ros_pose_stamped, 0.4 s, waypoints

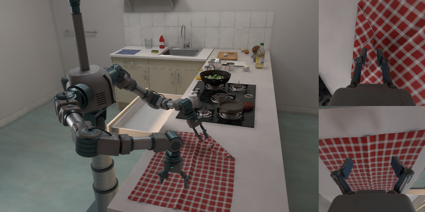R 553 -278 1010, 0 0 -100, -100 0 0, 96. L 593 184 977, 55 -18 -81, -66 -69 -30, 27. Base. Camera 823 -1125 1792, -32 85 -42, 94 34 -4
right_pose: {position: {x: 0.5527, y: -0.2783, z: 1.0103}, orientation: {x: -0.706, y: 0.709, z: 0.000, w: 0.002}}
right_gripper: {position: 0.0960}
left_pose: {position: {x: 0.5927, y: 0.1839, z: 0.9766}, orientation: {x: -0.867, y: 0.394, z: -0.303, w: 0.034}}
left_gripper: {position: 0.0272}
base: {forward: 0.0000, left: 0.0000, turn_left: 0.000}

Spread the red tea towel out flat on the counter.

right_pose: {position: {x: 0.5525, y: -0.2782, z: 1.0104}, orientation: {x: -0.706, y: 0.709, z: 0.001, w: 0.001}}
left_pose: {position: {x: 0.5969, y: 0.1854, z: 0.9997}, orientation: {x: -0.903, y: 0.367, z: -0.206, w: -0.082}}
left_gripper: {position: 0.0302}
base: {forward: 0.0001, left: 0.0001, turn_left: 0.000}
